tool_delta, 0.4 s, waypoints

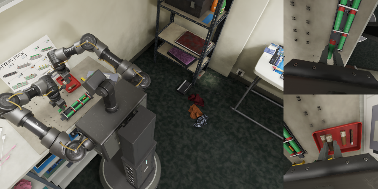R -546 1239 922, 1 100 0, -73 1 69, 17. L -536 1230 696, 0 100 -1, 77 0 -63, 17. Base. Camera 2172, 0 84 54, 100 0 0

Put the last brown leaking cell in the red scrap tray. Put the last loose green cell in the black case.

R491510511499500500495 L520505525500500500495 B500500500
